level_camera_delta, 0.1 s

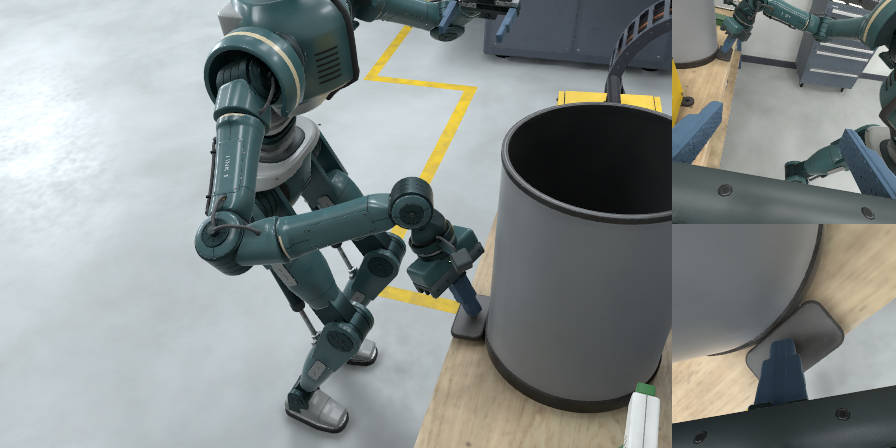R 147 771 718, 42 89 -18, -74 23 -63, 0. L 222 550 1252, -49 37 -79, -85 0 53, 110. Camera 802, -6 63 77, 100 9 0

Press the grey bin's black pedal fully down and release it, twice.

R500511500501500502500 L501500498500500500500
